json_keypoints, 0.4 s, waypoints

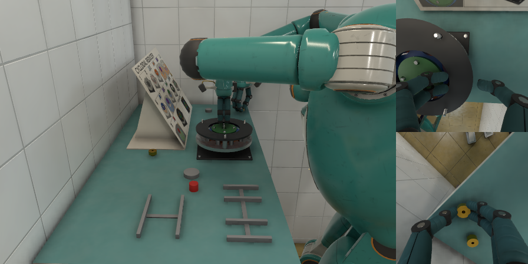R 465 -387 19, 1 4 -100, 28 96 4, 16, tips 0 -16 144, 12 16 146, -12 17 146. L 424 -91 67, -4 3 -100, 40 -92 -4, 47, tips 0 34 129, 12 -30 130, -12 -30 130. Base. Camera 41 829 452, 43 -81 -39, -89 -46 0
{"right": {"points": [463.4, -392.0, 139.2, 459.8, -404.1, 18.5, 469.6, -370.0, 20.0], "thumb": [0.0, -16.0, 144.4], "index": [11.5, 15.8, 145.8], "middle": [-11.5, 17.5, 146.1]}, "left": {"points": [428.3, -94.8, 186.9, 437.4, -121.5, 65.6, 410.8, -60.6, 68.5], "thumb": [0.0, 33.7, 129.0], "index": [11.5, -30.2, 129.8], "middle": [-11.5, -29.9, 129.9]}, "base": [0.0, 0.0, 0.000]}

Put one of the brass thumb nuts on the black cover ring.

{"right": {"points": [463.1, -391.3, 139.9, 461.6, -396.4, 19.6, 467.3, -376.4, 20.5], "thumb": [0.0, 3.0, 136.4], "index": [11.5, 0.6, 140.2], "middle": [-11.5, 1.6, 140.1]}, "left": {"points": [427.4, -91.0, 202.1, 438.2, -121.3, 80.6, 408.3, -53.1, 83.9], "thumb": [0.0, 33.6, 129.0], "index": [11.5, -37.8, 131.5], "middle": [-11.5, -37.5, 131.6]}}
